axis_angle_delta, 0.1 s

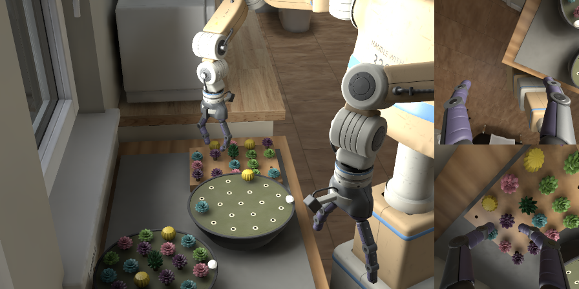R 302 -485 93, 0 0 -100, -34 94 0, 42, tips 0 -30 146, 0 29 146. L 420 232 299, 0 0 -100, 0 -100 0, 126, tips 0 75 146, 0 -74 147. Base. Camera 956 805 982, -39 -76 -53, -88 47 -2

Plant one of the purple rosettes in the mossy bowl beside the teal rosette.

right position: 0.0 0.0 -1.0; rotation: -0.12 -0.99 -0.01 0.4; thumb: 0.0 0.0 0.0; index: 0.0 0.1 -0.1
left position: 0.0 0.0 0.0; rotation: -0.25 -0.97 0.00 0.1
base: 0.0 0.0 0.0
